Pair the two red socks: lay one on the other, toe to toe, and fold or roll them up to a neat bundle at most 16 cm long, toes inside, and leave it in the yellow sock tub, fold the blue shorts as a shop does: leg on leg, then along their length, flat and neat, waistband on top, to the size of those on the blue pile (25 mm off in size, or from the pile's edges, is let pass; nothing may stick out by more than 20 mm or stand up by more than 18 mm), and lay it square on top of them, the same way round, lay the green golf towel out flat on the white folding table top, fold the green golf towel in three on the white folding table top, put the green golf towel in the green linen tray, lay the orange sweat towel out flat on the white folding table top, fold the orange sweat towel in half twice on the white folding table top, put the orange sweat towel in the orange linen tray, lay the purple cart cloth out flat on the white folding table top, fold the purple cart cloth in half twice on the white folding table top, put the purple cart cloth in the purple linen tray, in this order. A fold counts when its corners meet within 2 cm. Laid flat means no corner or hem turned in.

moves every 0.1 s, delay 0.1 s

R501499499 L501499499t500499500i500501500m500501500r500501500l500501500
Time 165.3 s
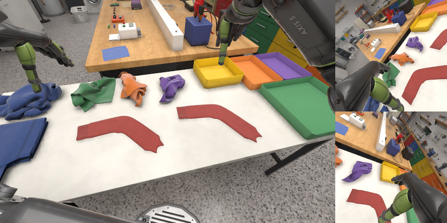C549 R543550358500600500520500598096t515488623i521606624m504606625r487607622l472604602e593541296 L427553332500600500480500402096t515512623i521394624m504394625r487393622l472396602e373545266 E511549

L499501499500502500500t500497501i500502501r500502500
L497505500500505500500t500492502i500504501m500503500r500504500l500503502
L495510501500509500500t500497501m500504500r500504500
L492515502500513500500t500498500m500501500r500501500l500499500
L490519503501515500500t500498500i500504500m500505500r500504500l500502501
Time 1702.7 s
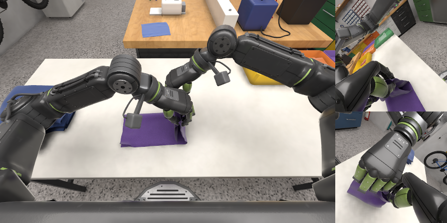C555 R511594330504600500400504495000t515544622i521557626m504554625r488550621l473552609e600557304 L511594308512599501401512495001t515458622i521442625m504442624r487446622l472444609e412576303 E500555

R496498499500500500500 L496499499500500500500
R499499499 L499499499
hold
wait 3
L501499499
hold
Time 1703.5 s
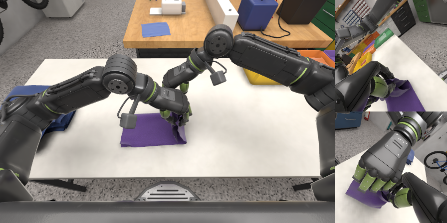C555 R509594330504600500400504495000t515544622i521557626m504554625r488550621l473552609e599557305 L509594308512599501401512495001t515458622i521442625m504442624r487446622l472444609e410576302 E500555

hold
hold
R495499499 L496500499500500499500
R491500498500500499500 L491500499
R486501498 L485502499500500499500
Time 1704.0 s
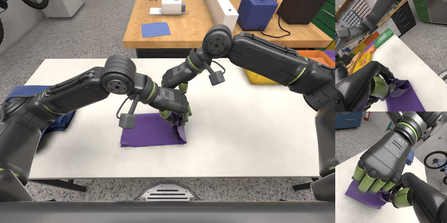C555 R508594330504600500400504495000t515544622i521557626m504554625r488550621l473552609e598557305 L508594308513599501401513495001t515458622i521442625m504442624r487446622l472444609e409576301 E500555

R482502498501500499500 L482503498500500498500
R479503498501500498500 L481504498500500498500
R479504497 L480505498
R479505498500500499500 L480505499500500498500e478497481
R480506498500500499500 L480506498
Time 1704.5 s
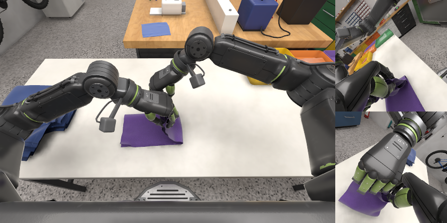C555 R498596330507600500400507495000t515544622i521557626m504554625r488550621l473552609e590557310 L499596307516599501401516495001t515458622i521442625m504442624r487446622l472444609e400577294 E500555

R480506498501500498500 L481507498500500499500
R481506498 L481508498500500499500
R481507499500500498500 L482508499501500498500
R482509499500500498500 L483509498
R482510498501500498500 L483510498500500499500
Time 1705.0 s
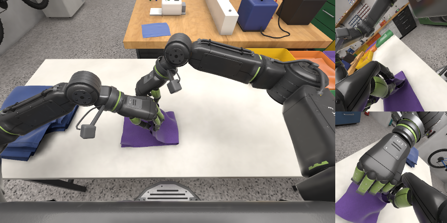C555 R487601329511599500401511495000t515544623i521557626m504554625r488550621l473552609e579558314 L488601307519598501402519495001t515458622i521442625m504442624r487446622l472444609e389577282 E500555

R483511498501500498500 L483511499500500498500
R483512499500500498500e480501504 L484512499
R484512499 L485512498
R485512499500500499500 L486513498
R486513499 L487513499500500500500
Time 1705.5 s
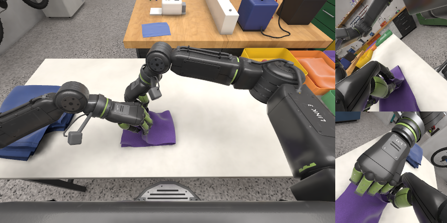C555 R478607329514599500401514495000t515544623i521557626m504554625r488550621l473552609e569559316 L479608307521598501402521495001t515458622i521442625m504442624r487446622l472444609e382576272 E500555

R488512499501500499500 L489512499
R490511499 L491511499
R493508499 L494508498
R496505499 L497505498
R499501499 L499502499
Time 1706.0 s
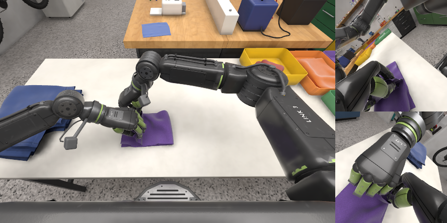C555 R472614329516599501401516495000t515544623i521557626m504554625r488550621l473552609e562562316 L474614306521598501402521496001t515458622i521442625m504442624r487446622l472444609e379575266 E500555

R500499499
hold
hold
R501499499
hold
R502499499
R503499499
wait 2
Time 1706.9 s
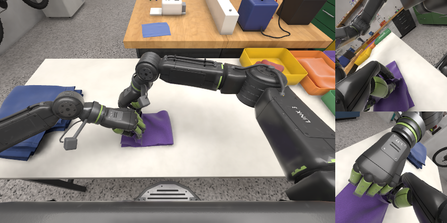C555 R472614329515599501401515495000t515544623i521557626m504554625r488550621l473552609e561563316 L474614306521598501402521495001t515458622i521442625m504442624r487446622l472444609e379575265 E500555

hold
R500501499 L501500499
R500503499 L501502499
R499505499 L500504499
R498506499 L499505498
R498506499 L499505498
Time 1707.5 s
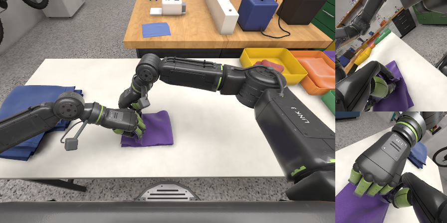C555 R471616329515599501401515495000t515544623i521557626m504554625r488550621l473552609e561564316 L473616306521598501402521495001t515458622i521442625m504442624r487446622l472444609e378575264 E500555

R499505499 L500505499
R500504500 L501503499
R500502500 L501502499
R500501499
hold
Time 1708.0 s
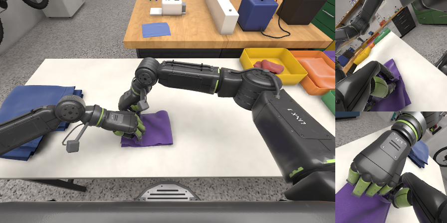C555 R470618329515599501401516495000t515544623i521557626m504554625r488550621l473552609e560565315 L473618306521598501402521495001t515458622i521442625m504442624r487446622l472444609e379575264 E500555

hold
hold
R500499499t501510496 L499499499500500501500t502490496m501503499
R499499499500500502500t501501499i500495498m500502500r499505500l499505501 L498499499500500502500t502491497i499507498
R498498499500500504500t500491501i500502499m500507500r500508500l499510501 L497499499500500504500t501495499i499504499m500501500r500498500l500498500
R497498499500500505500t500489502i500504500m500508501l500509500 L496499499500500504500t501506501i499498500m500497500r500492500l500492501
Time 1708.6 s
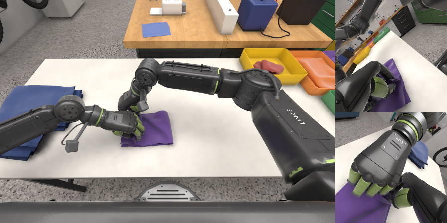C555 R470618329514599501401514495000t515543622i521558626m504554625r487552621l472555609e560566315 L472618306519598501402519495001t515458622i521443625m504441625r487446622l472444609e378575264 E500555

R496498499500500505500t500481502i500512500m500513501r501510500l500510500 L496499499500500505500t500516502i500489500m500490500r500486500l500486500
R496498499500500506500t500490501i500507500m500506500r500509500l501507500 L495499499500500505500t500513502i500493501m500495501r500491500l500492500
R496498499499500506500t500486500i500512500m500512500r500514500l499513500 L495498499499501505500t500520501i500484500m500486500r500486500l501489500
R496498500499500506500t500496500i500503500m500504500r499507500l500507500 L494498499500500505500t500507500i500495500m500496500r500495500l500495500
R496499499500500505500t500490500i500510500m500511500r500511500l500512500 L495499499500500505500t500514500i500487500m500487500r500486500l500485500
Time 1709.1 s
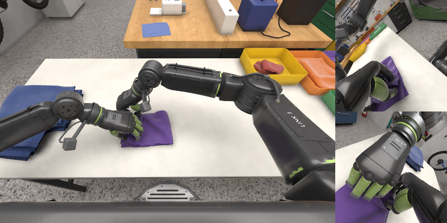C555 R467618329503600500400503495030t515524624i521569625m504569625r488568621l472571609e562569314 L469618306510599500401510496031t515476624i521430625m504430625r487430622l472430610e378574265 E500555

R497499499500500504500t500496500i500504500m500504500r500505500l501505500 L496499499500500504500t500503500i500497500m500497500r500496500l500495500
R498498499500500503500t500492500i500508500m500508500r500509500l501508500 L498499499500500503500t500510500i500490500m500490500r500490500l500489500
R499498499500501503500 L499499499
L500499499
hold
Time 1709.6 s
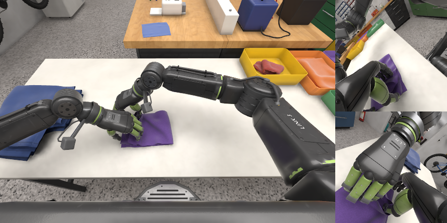C555 R465618329497600499400497496049t515515624i521578625m504579625r487579621l473581610e563571314 L466618306505600500400505496054t515487624i521419625m504419625r487418622l472416610e378573266 E500555

hold
hold
R500500499 L501500499500500503500
R501501499500499501500 L502500499500500505500
R501502499500499502500 L502500499500500506500
R501501500 L502500499499500506500
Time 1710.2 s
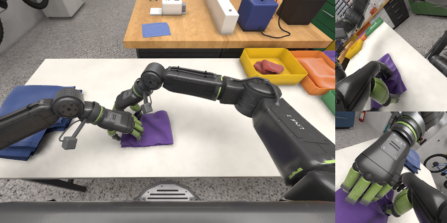C555 R465618329496600499400496495050t515514624i521579625m504580625r487580621l473582610e563572313 L466618306501600500400501496056t515489624i521418625m504418625r487418622l472415610e379573267 E500555

R501501500501500502500 L502500499499500506500
R502501500 L502500500500500506500
R502500499500500501500
hold
L500498499500500501500
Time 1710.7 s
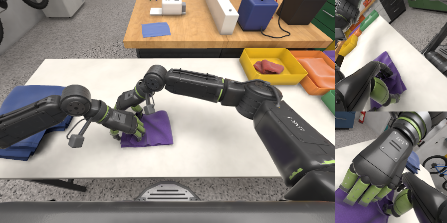C555 R465619329494600500400494495050t515514624i521579625m504580625r487580621l473582610e564573313 L466619306492600499400492496056t515489624i521418625m504418625r487418622l472415610e382575272 E500555

hold
L501499499
hold
R501500499
L501500499
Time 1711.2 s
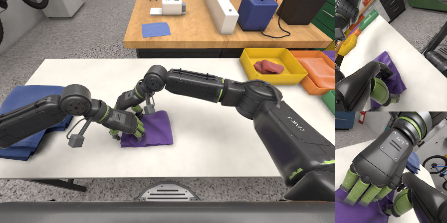C555 R465619329493600500400493495050t515514624i521579625m504580625r487580621l473582610e564573313 L466619306491600499401491496056t515489624i521418625m504418625r487418622l472415610e382575272 E500555

hold
R500500499
L501500499
R501500499 L500500499
R500500500 L499500499
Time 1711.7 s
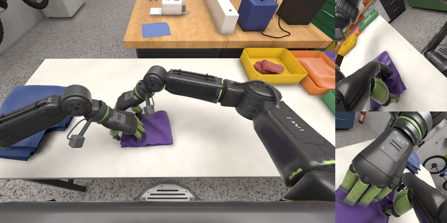C555 R464620329494600500400494495050t515514624i521579625m504580625r487580621l473582610e564574313 L466619306491600499401491496056t515489624i521418625m504418625r487418622l472415610e382575272 E500555

L497500498
R499500499 L496500497
R498500500t500501500 L496500497
L496500498
R499499500 L496499498i501501500
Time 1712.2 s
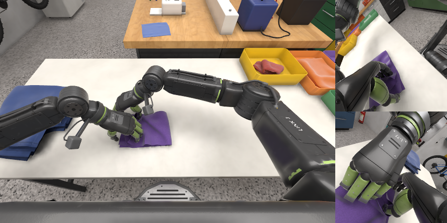C555 R463620329494600500400494495051t515513624i521579625m504580625r487580621l473582610e563574313 L464619305491600499400491496056t515489624i521417625m504418625r487418622l472415610e380574270 E500555

R499499500 L496500498
R498500499t499502500 L496500497
R498499499 L496499497i500501500
R499499499 L497499497
R499500500 L497500498
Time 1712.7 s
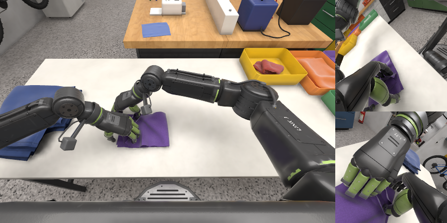C555 R462620329494600500400494495050t516514624i521579625m504580625r487580621l473582610e562574313 L462619304491600499400491496056t515489624i521418625m504418625r487417622l472415610e379572268 E500555

R499500500 L496500498
R499499500t498501500 L496499498m500500501
R499499500 L496499498
hold
Rt498500500 Lm500501500
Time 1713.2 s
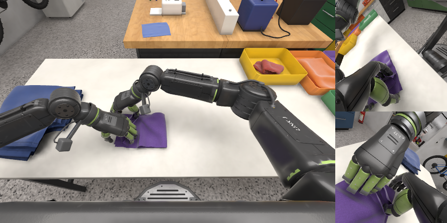C555 R461620330494600500400494495049t515515624i521579625m504580625r487580621l473582610e561574313 L459619304491600499400491496057t515489624i521418625m504417626r487417622l472415610e377571265 E500555

hold
Li500501501
R501499499r500497500l500497500
R502498499500500502500t500506500i500497500m500498500r500494500l500494500
R504496500500500505500t501513498i500493499m500496499 Li500501500
R506495500500500506500t501518497i500490499m500495499
R506495499500500505500t501516497i500491499m500494499r500496500l500497500 Lm500502499
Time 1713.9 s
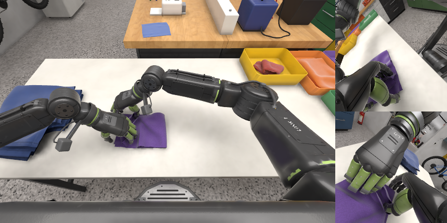C555 R462619330490600499401490495042t516520624i521576625m504578625r487575621l473577610e563575313 L460619304491600499400491496056t515489624i521418626m504417626r487417622l472415610e377571265 E500555

R506496500500500502500t500511498i500492499m500494500r500495500l500495500 Li500500499
R505498499500500499500t500508498i500494499m500494499r500494500l500494500
R506498499500500497500t500506499i500494499m500494500r500495500l500494500
R506499499500500497500t500505499i500495500m500495500r500495500l500495500
R506499500500500497500i500496500m500496500r500496500l500496500 Li501499500m500499500
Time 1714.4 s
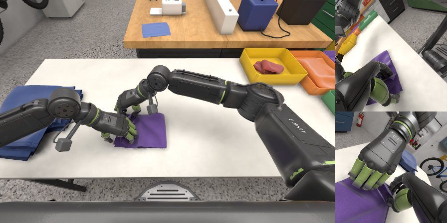C555 R465618330489599499401489496012t516539621i521563624m504568624r487567621l473569610e566575312 L459619304491600499400491496055t515489624i521419625m504419625r487417622l472415610e377571265 E500555

R505499500t500500501m500497500r500496500l500496500
R504499500501500498500t499492504i500501502m500497501r500496500l500495500
R503499499t499493504i500500502m500497501r500495500l500494500
Rt499496503i500499501m500497501r500495500l500494500
Rt499502501i500495500m500495500r500495500l500494500
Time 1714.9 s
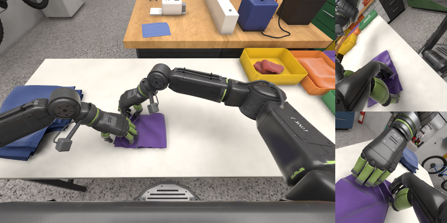C555 R467618330492600500400492495013t516535624i521562625m504564625r487562622l473563610e567574313 L459619304491600499401491496056t515489624i521418625m504418625r487417622l472415610e377571265 E500555

Rt500504500i500494500m500495500r500495500l500494500 Li500499501m500500501
Rt500505500i500495500m500495500r500495500l500494500
Rt500505500i500494500m500495500r500495500l500494499
R501499499t500505500i500494500m500495500r500495500l500494499 Li500499500
Rt500506500i500494499m500495500r500495500
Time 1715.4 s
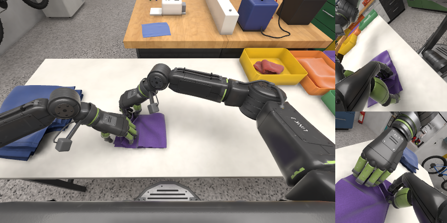C555 R467618330493600500400493495001t515540625i521554626m504556625r487553622l472552609e567574313 L459619304491600499400491496056t515489624i521418626m504418626r487417622l472415610e377571265 E500555

Rt500507500i500493498m500495500r500495500
Rm500495500r500496500
Rt500503499i499497499m500494500
Rt501512497i499495498m501498499
Rt501519494i499491497m501497497
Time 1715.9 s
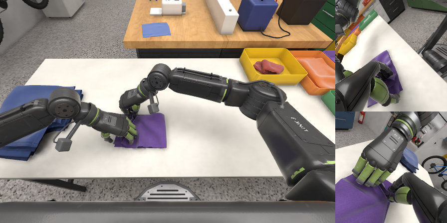C555 R467618330493600500400493495000t515540626i522553626m503551626r487547622l472549609e567574313 L459619304491600499400491496056t515489624i521418626m504418626r487417622l472415610e377571265 E500555

Rt502525491i499488495m501495496 Li499499499
Rt502524491i498486495 Lm501500499
R501498499500500499500
R500496499 Li500499500
R499494499500500499500
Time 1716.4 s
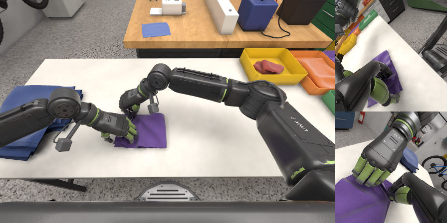C555 R467618330493600500400493495000t515543626i521553626m504553626r487547622l472549609e567573313 L459619304491600499401491496056t515489624i520418625m505418625r487417622l472415610e377571265 E500555

R499493499500500498500 Lm499500500
R498493498500500497500
R498493498500500497500
R498494499500500497500 Li501500501
R499494499
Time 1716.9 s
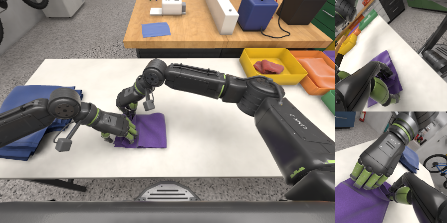C555 R466615330497600500400497495000t514543626i521553626m504552626r487547622l472549609e564570314 L459619304491600499401491496057t515489624i521417625m504418625r487417622l472415610e377571265 E500555

R500495499500499499500
R500496498500499499500
hold
hold
hold
